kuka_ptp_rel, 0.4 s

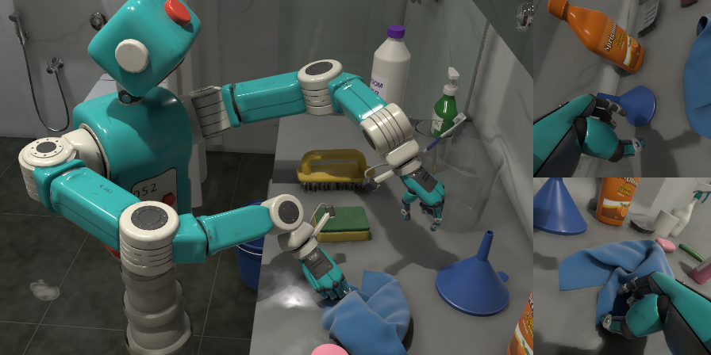R joints 90 -6 -95 73 -138 66 -65, 414 147 10, 11 45 -88, 97 -24 0, 18, tips 10 11 82, 10 50 83, 4 29 49, -7 26 43, -14 26 39. L joints 121 50 -108 77 77 -70 42, 460 266 117, -3 9 -100, -97 -26 0, 20, tips 10 -10 82, 10 -52 83, 4 -29 48, -7 -27 44, -14 -26 39. Torso joints 324. Camera 789 -336 654, -62 53 -58, 65 76 1

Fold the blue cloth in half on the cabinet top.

R: PTP_REL {A1 0.03, A2 0.09, A3 -0.01, A4 0.23, A5 -0.04, A6 0.08, A7 0.12}
R: GRIP(0.0)
R: SET_thumb({thumb_x 1.2, thumb_y 14.8, thumb_z -3.2})
R: SET_index({index_x 1.5, index_y -14.2, index_z -3.4})
R: SET_middle({middle_x 0.1, middle_y 0.0, middle_z -2.3})
R: SET_ring({ring_x 0.0, ring_y 0.0, ring_z -1.3})
R: SET_little({little_x 0.7, little_y 0.0, little_z -2.7})
L: PTP_REL {A1 0.08, A2 0.08, A3 -0.01, A4 0.21, A5 -0.05, A6 -0.07, A7 0.12}
L: GRIP(20.7)
